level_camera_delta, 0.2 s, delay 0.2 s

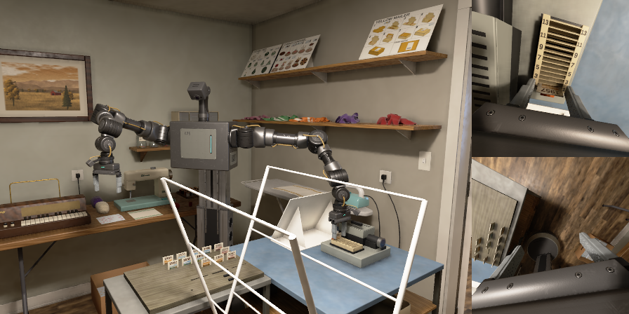R -588 357 1505, 0 100 0, -95 0 30, 110. L 507 604 1582, 0 100 -1, -82 -1 -57, 59. Base. Camera 1502, 0 14 99, 100 0 0

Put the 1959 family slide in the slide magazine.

R500500500 L500501500500500500505 B500500500
